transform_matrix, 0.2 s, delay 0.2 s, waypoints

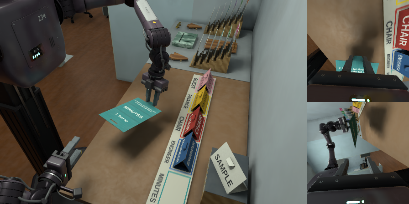R 330 -185 160, -7 99 -9, -11 -10 -99, 56. L 473 165 116, -8 -22 -97, 93 -37 0, 31. Base. Camera 729 -550 783, -24 71 -66, 94 33 0
right matrix: 0.992 -0.108 -0.065 0.330 0.054 -0.100 0.993 -0.185 -0.114 -0.989 -0.094 0.160; gripper: 0.056
left matrix: 0.361 0.929 -0.082 0.473 0.903 -0.370 -0.216 0.165 -0.231 0.004 -0.973 0.116; gripper: 0.031
base: 0.000 0.000 0.000

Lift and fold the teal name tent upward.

right matrix: 0.923 -0.132 -0.360 0.323 0.337 -0.171 0.926 -0.175 -0.184 -0.976 -0.114 0.161
left matrix: 0.488 0.861 -0.146 0.417 0.822 -0.509 -0.254 0.101 -0.293 0.004 -0.956 0.112; gripper: 0.000
